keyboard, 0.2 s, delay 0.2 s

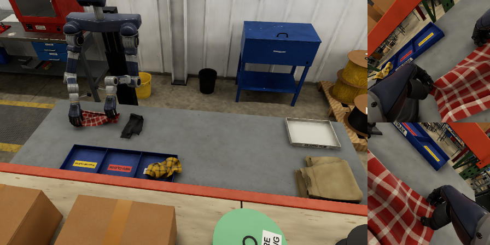R -737 1167 1208, 0 100 -1, 9 -1 -100, 40, tips 15 19 124, 21 74 125, 4 74 125, -13 75 122, -27 77 109. L -520 1115 1216, 0 100 -1, 10 1 100, 0, tips 17 -46 121, 21 -58 126, 4 -54 124, -12 -50 121, -28 -52 109. Base. Camera 1183, -1 70 71, 100 2 0

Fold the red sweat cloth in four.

R> x13 thumb 1 14 -2 index 0 -6 -1 middle 0 -4 -1 ring 0 -6 0 little 0 -6 0
